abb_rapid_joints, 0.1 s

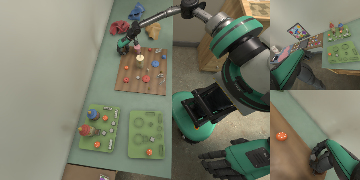R joints 17 87 -23 79 88 -36 4, 504 -605 24, 0 0 -100, 97 -22 0, 21, tips 15 28 124, 23 65 125, 6 64 125, -10 40 66, -21 39 60. L joints 100 47 -45 123 75 -115 62, 438 153 361, 0 0 -100, -100 0 0, 96, tips 15 12 123, 21 -106 124, 4 -106 125, -13 -107 122, -28 -104 102. Torso joints 187. Base. Camera 655 30 797, -12 -37 -92, -92 39 -3
T_ROB_R: MoveAbsJ [17.4,87.0,-22.9,79.0,87.7,-36.2,4.2], vmax, fine, tool0;
T_ROB_R: g_MoveTo 21.5;
T_ROB_R: Set_thumb [15.5,28.1,124.0];
T_ROB_R: Set_index [23.5,65.1,125.2];
T_ROB_R: Set_middle [6.3,64.1,125.5];
T_ROB_R: Set_ring [-10.2,40.0,66.1];
T_ROB_R: Set_little [-21.0,39.4,59.9];
T_ROB_L: MoveAbsJ [99.6,47.3,-45.3,123.1,75.1,-114.7,62.4], vmax, fine, tool0;
T_ROB_L: g_MoveTo 96.0;
T_ROB_L: Set_thumb [15.1,12.0,123.1];
T_ROB_L: Set_index [21.1,-105.7,124.2];
T_ROB_L: Set_middle [4.0,-106.2,125.3];
T_ROB_L: Set_ring [-12.5,-106.9,121.5];
T_ROB_L: Set_little [-28.1,-104.4,102.2];
Set_torso [186.6];
Set_base [0.0,0.0,0.0];

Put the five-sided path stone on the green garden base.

T_ROB_R: MoveAbsJ [17.4,87.1,-22.9,79.1,87.6,-36.1,4.3], vmax, fine, tool0;
T_ROB_R: g_MoveTo 14.7;
T_ROB_R: Set_thumb [15.5,31.1,124.0];
T_ROB_R: Set_index [23.5,61.1,125.2];
T_ROB_R: Set_middle [6.3,59.1,125.5];
T_ROB_R: Set_ring [-10.2,40.4,65.9];
T_ROB_R: Set_little [-20.6,39.4,60.1];
Set_base [0.0,0.1,0.0];
